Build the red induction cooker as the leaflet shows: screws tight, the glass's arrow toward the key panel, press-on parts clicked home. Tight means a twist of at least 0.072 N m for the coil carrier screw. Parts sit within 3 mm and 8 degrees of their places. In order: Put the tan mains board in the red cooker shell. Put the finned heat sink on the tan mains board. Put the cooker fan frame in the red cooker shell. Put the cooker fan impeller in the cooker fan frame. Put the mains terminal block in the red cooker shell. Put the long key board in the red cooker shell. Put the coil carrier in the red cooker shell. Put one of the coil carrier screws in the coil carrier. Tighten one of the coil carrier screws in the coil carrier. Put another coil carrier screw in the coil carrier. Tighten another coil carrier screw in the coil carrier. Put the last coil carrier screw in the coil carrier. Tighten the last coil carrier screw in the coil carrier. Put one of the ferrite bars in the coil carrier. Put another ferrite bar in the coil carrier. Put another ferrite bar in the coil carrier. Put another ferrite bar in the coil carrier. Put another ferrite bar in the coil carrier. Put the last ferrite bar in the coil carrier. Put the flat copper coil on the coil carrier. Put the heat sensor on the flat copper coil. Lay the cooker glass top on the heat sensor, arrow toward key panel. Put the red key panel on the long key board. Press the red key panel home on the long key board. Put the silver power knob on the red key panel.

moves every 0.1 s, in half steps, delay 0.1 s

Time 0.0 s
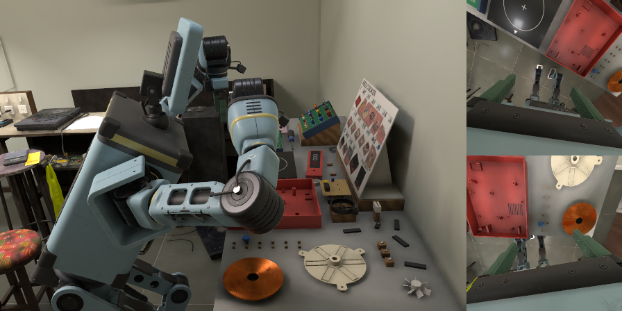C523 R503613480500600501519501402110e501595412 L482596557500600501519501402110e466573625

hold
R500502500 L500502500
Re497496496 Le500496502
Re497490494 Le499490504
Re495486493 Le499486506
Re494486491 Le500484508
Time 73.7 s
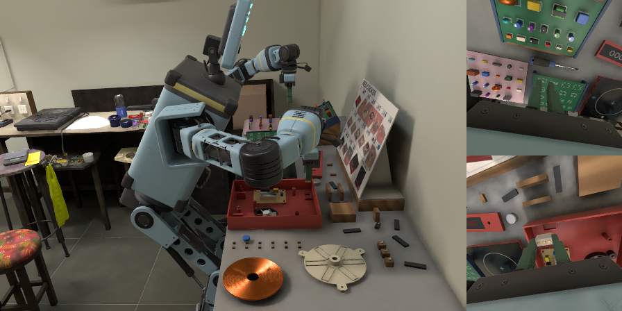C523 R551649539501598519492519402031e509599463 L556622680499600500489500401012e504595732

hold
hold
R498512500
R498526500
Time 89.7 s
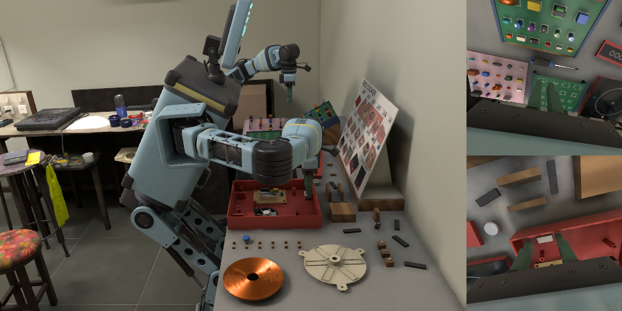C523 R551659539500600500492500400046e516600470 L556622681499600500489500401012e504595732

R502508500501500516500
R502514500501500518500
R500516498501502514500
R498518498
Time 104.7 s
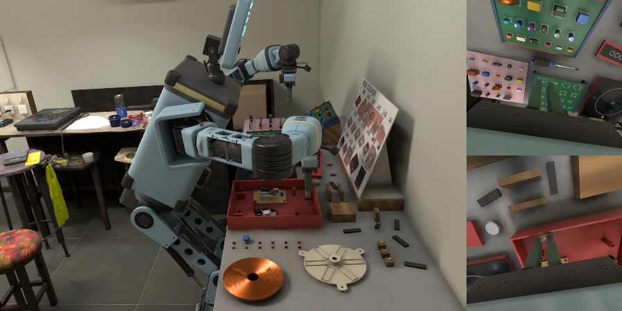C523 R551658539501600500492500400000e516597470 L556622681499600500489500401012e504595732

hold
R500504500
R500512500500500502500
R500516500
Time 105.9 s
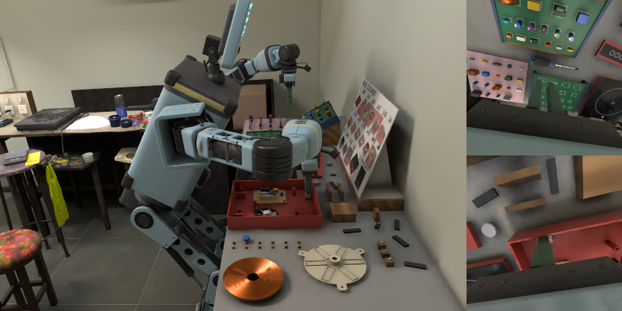C523 R551661539500600500492500400000e516599470 L556622680499600500489500401013e505595731

R498446480 L551494470500500498500
R492428459 L568498460
R488426437e447468459 L578498450500500498500
R485432421e434474456 L585500447
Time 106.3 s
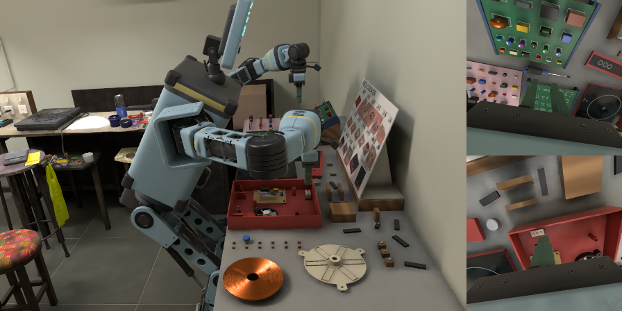C523 R549647531500600500492500400000e509594464 L570621672500600500489500401026e518593724

R483438414e428482455 L587502446501500496500
R481442410 L587502446
R480444408 L587502446499498496500
R482444408 L587502446499498496500
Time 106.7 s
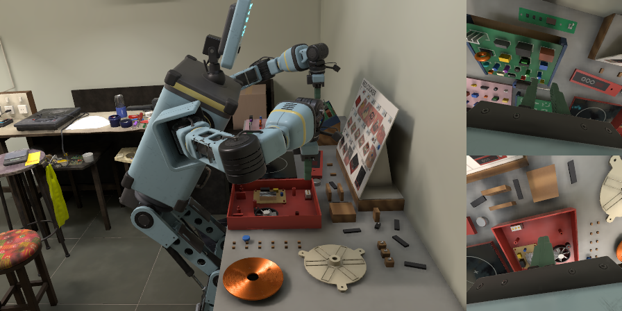C523 R545634511500600501492501400000e493591455 L589621660502600500490500401026e533591710

R483446412 L588504448499500496500
R484450419 L586510449499500496500e549490425
R488462439 L575526455501500496500e538496434
R492476461 L564540463501500496500e533508439
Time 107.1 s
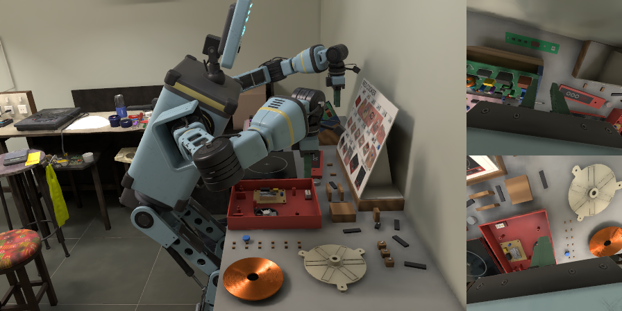C523 R542624495500600501492501400000e482591451 L606624649504600499490500401026e543590693

R496488480 L552556472e522520455
Re496496499 L539564478499500496500
R500500500 L524570487
L515568493
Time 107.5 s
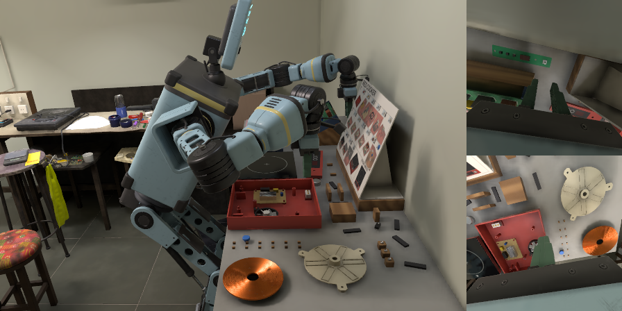C523 R541622492500600500492500400000e481591451 L615637644505600500490500401026e547595686

L507568497
L506560497
L502550500
L500536500
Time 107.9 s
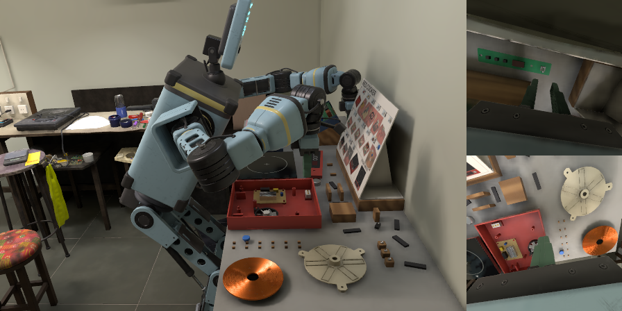C523 R541623492500600500492500400000e481591451 L616650643505600499490500401026e548601685

L498520500
hold
L500500500
hold
L502502500
L509510504
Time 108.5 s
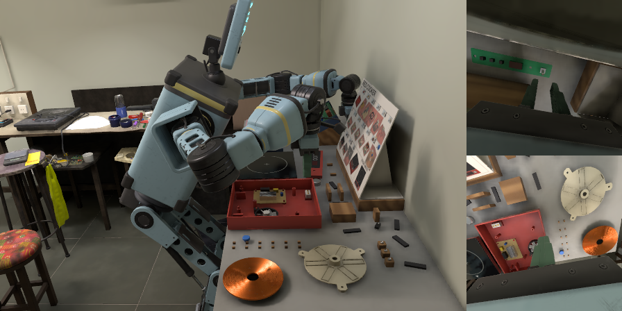C523 R541623492500600500492500400000e481591451 L616652643505600499490500401026e548603686

L516518507500498500500
L516526507
L511530504
L504532501500500498500
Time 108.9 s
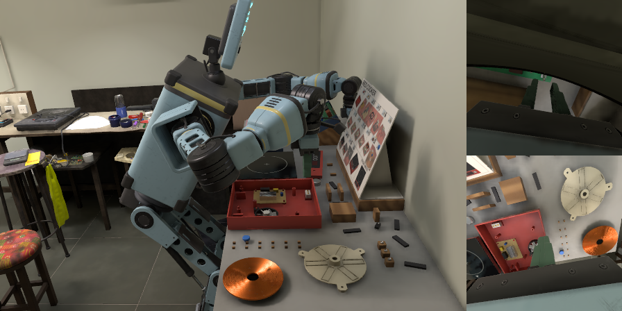C523 R541623492500600500492500400000e481591451 L619657645505600499491500400026e548605683

L500532500
L500532500
L500530500
L500528500
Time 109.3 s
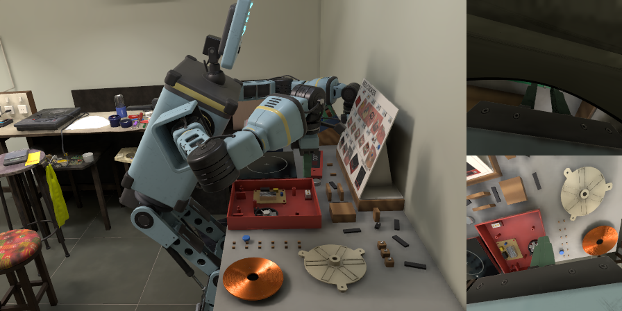C523 R541623492500600500492500400000e481591451 L619664645506600499491500400026e548609683

L500522500
L500514500
hold
hold
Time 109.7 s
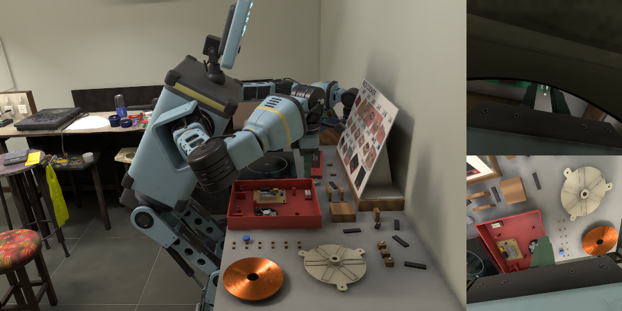C523 R541623492500600500492500400000e481591451 L619668645506600499491500400026e548610683

L500500500500500500474
hold
hold
hold
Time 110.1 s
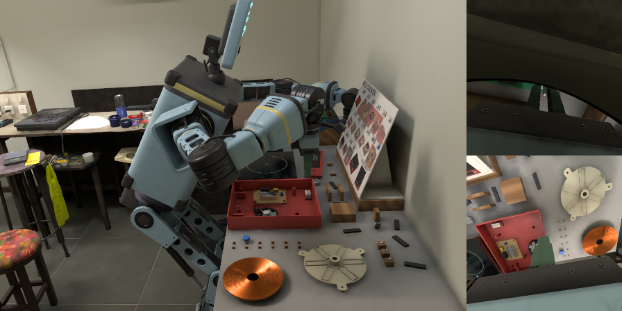C523 R541623492500600500492500400000e481591451 L619668645506600499491500400013e548610683

hold
hold
L500482500
L500462500e501476504
L500438500e504464501
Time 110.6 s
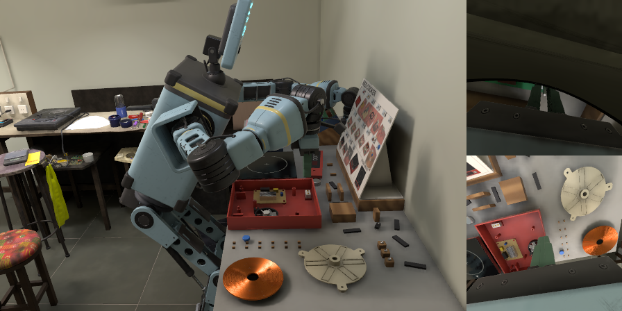C523 R541623492500600500492500400000e481592451 L619664645506600499491500400013e548608684

L498422498e502460502
L495410497e500456502
L493408495
L488406492
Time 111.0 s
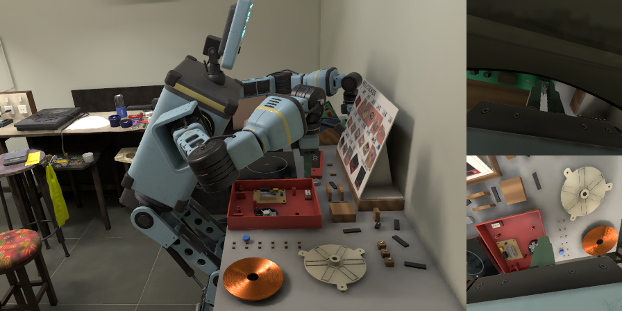C523 R541623492500600500492500400000e481592451 L618646644506600499491500400013e548599684

L481410487
L470410481
L458416473
Re500500500 L442434464e490466514
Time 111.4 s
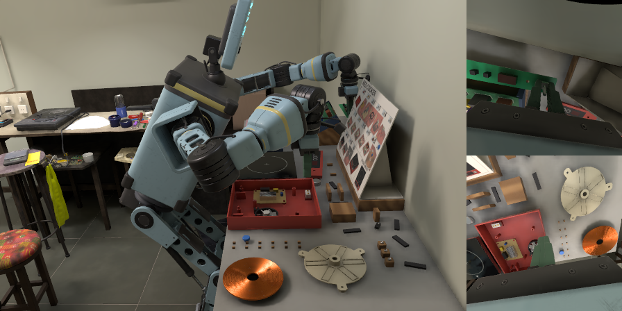C523 R541623492500600500492500400000e481592451 L612627640506600499491500400013e547591685

L426454455e488476521
L415478449e490488520
L410494444
L407500443
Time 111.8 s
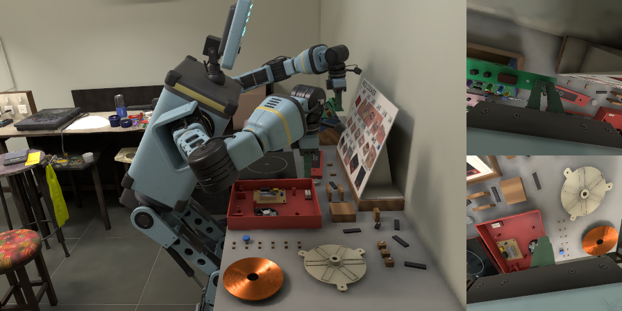C523 R541623492500600500492500400000e481592451 L594621630507600500491500400013e545588689

L409498442e495486505
L407502443e496476499
L407504443e499482494
L412520446e504496489
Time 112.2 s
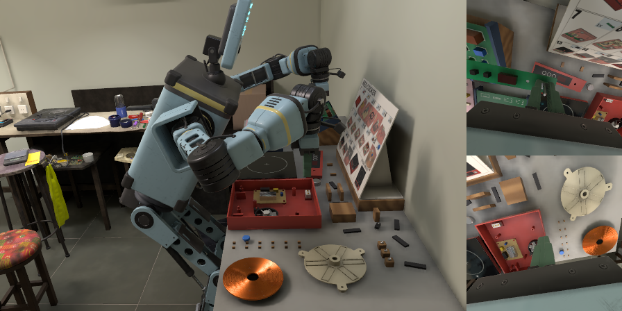C523 R541623492500600500492500400000e481592451 L574621618507600500491500400013e544585689

L421534450498500502500e507504484
L435556458
L454572470
L470582481
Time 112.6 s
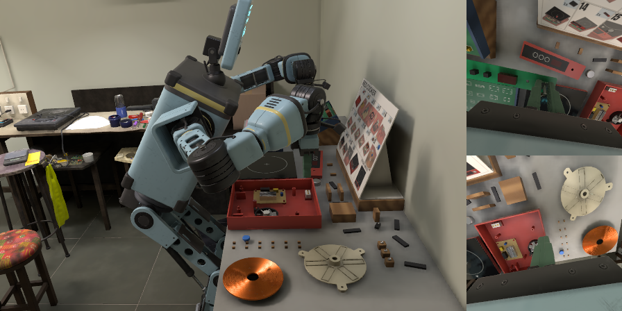C523 R541623492500600500492500400000e481592451 L561632609506600499491500400013e546588686

L484582489
L493566495
L498544498
L500522500
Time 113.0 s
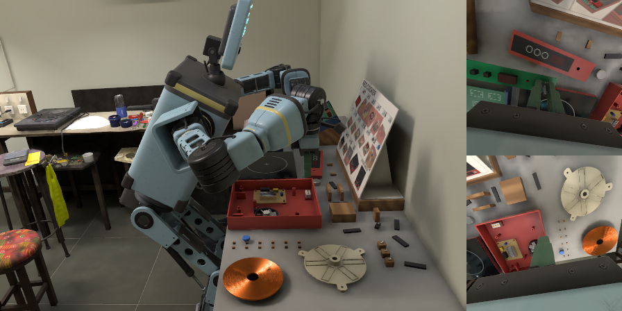C523 R541623492500600500492500400000e481592451 L558646608506600499491500400013e547596686

L500506500
hold
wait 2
B499497500
B497493500
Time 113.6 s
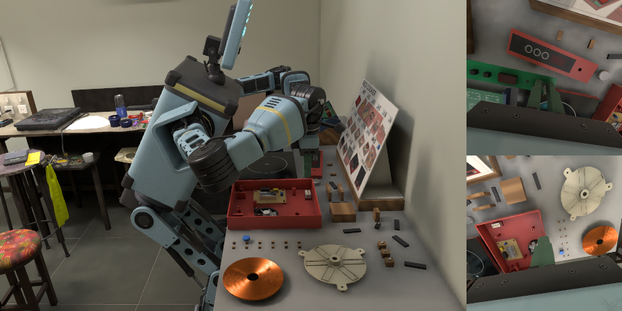C523 R541623492500600500492500400000e481592450 L558647608506600499491500400013e547596685

L500500498 B494488500
B492484500
B490480500
B488476500
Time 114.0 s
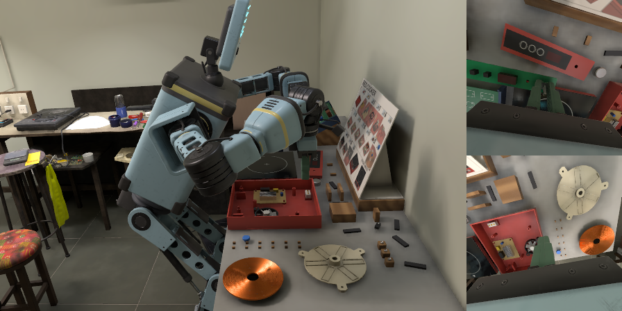C523 R538623487500600500492500400000e477592444 L555647602506600499491499400013e544596679

B486472500
B485469500
B483466500
B482464500
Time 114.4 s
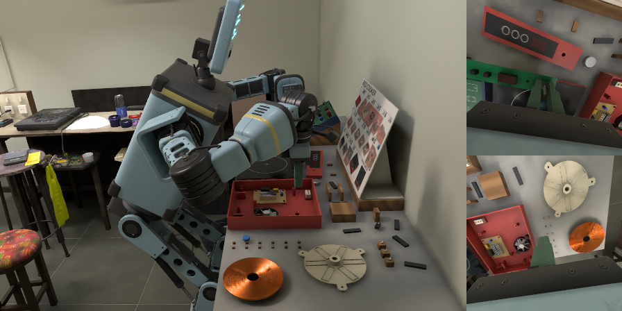C523 R531623475500600500492500400000e470592432 L548647591506600499491500400013e536596667

B482463500
B482462500
B482462500
B482463500
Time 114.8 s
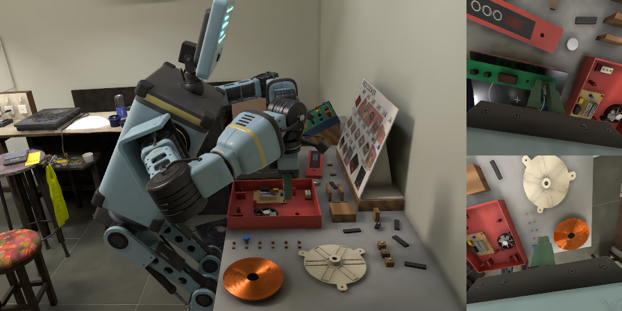C523 R522623460500600500492500400000e460592416 L539647575506600499491500400013e527596651

B482464500
B483465500
B484468500
B486471500
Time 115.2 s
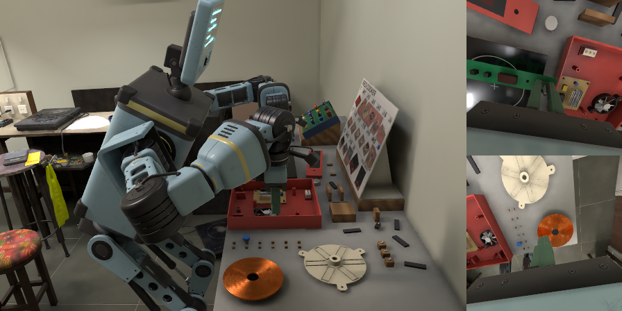C523 R513623445500600500492500400000e452592402 L530647560506600499491500400013e518596637

B487474500
B489478500
B491482500
L500500502 B494487500
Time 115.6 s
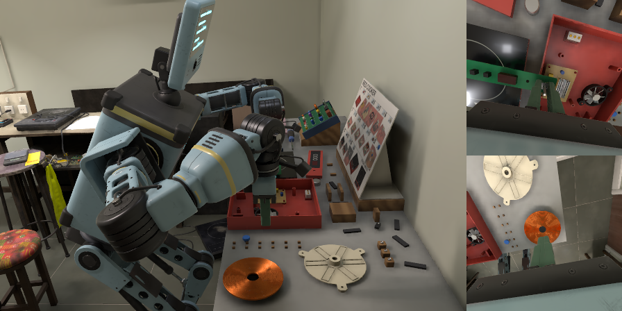C523 R507623434500600500492500400000e446592392 L524647550506600499491500400013e513596627

B496492500
B498496500
hold
hold
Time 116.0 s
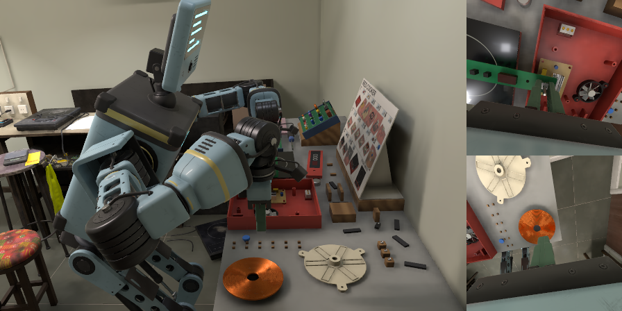C523 R505623432500600500492500400000e445592390 L522647547506600499491500400013e511596625

L489502486
L476502470
L457504447
L444506431
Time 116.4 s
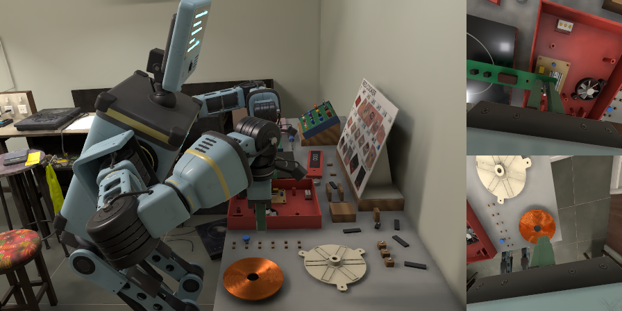C523 R505623432500600500492500400000e445592390 L519647543506600499491500400013e513596619

L436506421
L433506417e515496409
L433508417e511496408
L436510421e505500409
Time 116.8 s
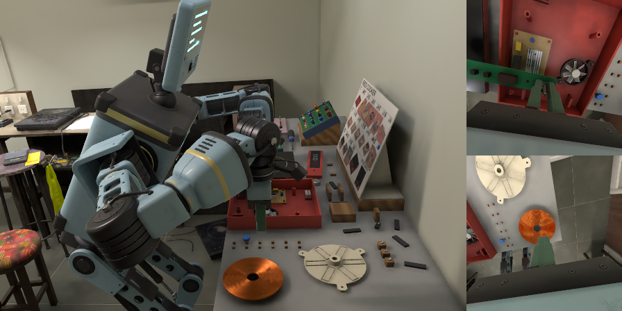C523 R505623432500600500492500400000e445592390 L505649526506600499491500400013e517596600

L441512426e500504414
L449512435e495504423
L463520454e496512448
L479522474e496510468
